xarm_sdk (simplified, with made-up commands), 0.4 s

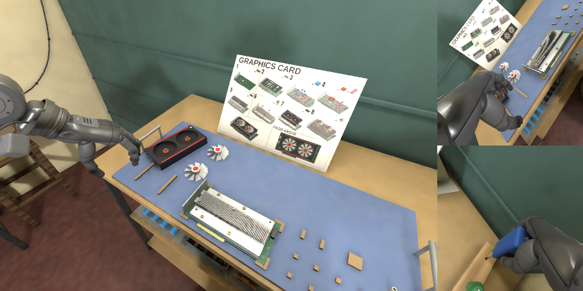R 535 -634 244, -1 7 -100, 100 1 -1, 36, tips 14 21 124, 21 71 125, 4 73 125, -12 64 121, -28 67 109. L 412 289 182, 0 1 -100, -65 76 1, 58, tips 15 -10 124, 21 -83 126, 4 -83 125, -12 -84 122, -27 -85 109. Base. Camera 145 11 518, 73 12 -67, 14 -99 -2
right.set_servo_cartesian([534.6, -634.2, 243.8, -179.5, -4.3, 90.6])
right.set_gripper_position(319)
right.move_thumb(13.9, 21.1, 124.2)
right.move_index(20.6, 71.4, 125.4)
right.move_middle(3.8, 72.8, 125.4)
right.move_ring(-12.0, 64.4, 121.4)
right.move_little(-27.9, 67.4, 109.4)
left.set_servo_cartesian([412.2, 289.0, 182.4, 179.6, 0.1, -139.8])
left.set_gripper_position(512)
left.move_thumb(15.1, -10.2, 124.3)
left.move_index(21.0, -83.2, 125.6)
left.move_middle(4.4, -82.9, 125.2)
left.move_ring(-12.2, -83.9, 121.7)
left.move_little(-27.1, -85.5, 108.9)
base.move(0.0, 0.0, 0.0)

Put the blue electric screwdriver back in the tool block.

right.set_servo_cartesian([535.2, -634.0, 205.3, -179.9, -4.4, 90.6])
right.set_gripper_position(187)
right.move_thumb(16.7, 56.1, 112.1)
right.move_index(20.1, 50.1, 119.1)
right.move_middle(4.2, 58.7, 120.4)
right.move_ring(-11.2, 64.1, 121.3)
right.move_little(-27.9, 67.3, 109.4)
left.set_servo_cartesian([412.0, 288.9, 182.6, 179.7, 0.0, -139.8])
left.set_gripper_position(513)
left.move_thumb(15.0, -10.3, 124.3)
left.move_index(20.9, -84.0, 125.6)
left.move_ring(-12.2, -84.1, 121.7)
left.move_little(-27.0, -85.5, 108.9)
